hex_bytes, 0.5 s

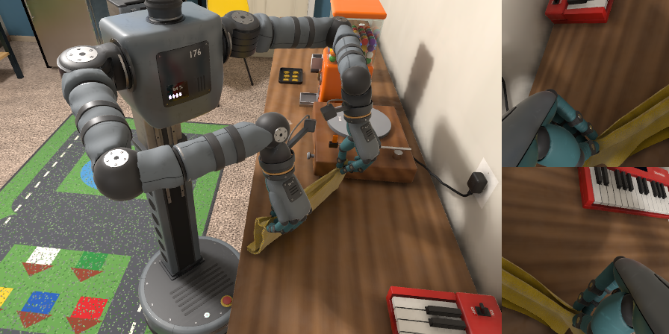R 68 571 506, -25 93 26, 65 36 -67, 1, tips 13 29 124, 21 44 124, 5 46 125, -12 47 122, -28 49 109. L 235 571 674, -25 93 27, -65 -36 67, 0, tips 17 -35 124, 22 -50 126, 4 -48 125, -12 -47 122, -28 -49 109. Camera 697, 0 65 76, 100 -1 0

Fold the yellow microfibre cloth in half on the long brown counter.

80BC529498A28047FDFFF8008008008008008008008008008008008008008008008063B094C77681B808FFF800800800800800800800800800800800800800800800
